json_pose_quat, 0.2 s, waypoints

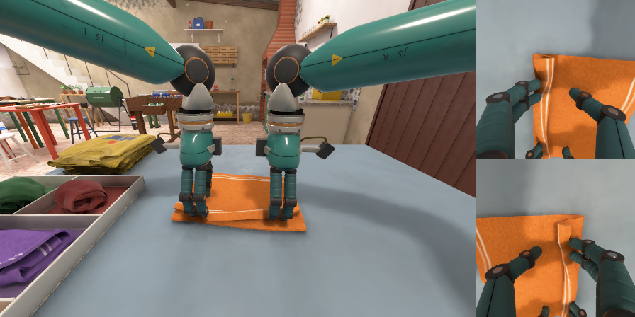R 475 -77 28, -4 0 -100, -100 8 4, 42, tips 0 -30 145, 12 29 147, -12 29 146. L 486 73 29, -4 1 -100, 100 -8 -4, 43, tips 0 30 145, 12 -30 147, -12 -30 146. Base. Head 0 24. Camera 200 0 250, 91 0 -41, 0 -100 0
{"right": {"position": [0.475, -0.077, 0.028], "rotation": [0.014, 0.679, -0.733, -0.016], "gripper": 0.042, "thumb": [0.000, -0.030, 0.145], "index": [0.012, 0.029, 0.147], "middle": [-0.012, 0.029, 0.146]}, "left": {"position": [0.486, 0.073, 0.029], "rotation": [0.014, -0.734, -0.678, 0.011], "gripper": 0.043, "thumb": [0.000, 0.030, 0.145], "index": [0.012, -0.030, 0.147], "middle": [-0.012, -0.030, 0.146]}, "base": [0.000, 0.000, 0.000], "head": [0.000, 0.422]}

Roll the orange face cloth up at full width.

{"right": {"position": [0.467, -0.075, 0.034], "rotation": [0.016, 0.679, -0.733, -0.018], "gripper": 0.041, "middle": [-0.012, 0.030, 0.146]}, "left": {"position": [0.478, 0.071, 0.033], "rotation": [0.016, -0.734, -0.678, 0.017], "gripper": 0.042, "index": [0.012, -0.029, 0.147]}}
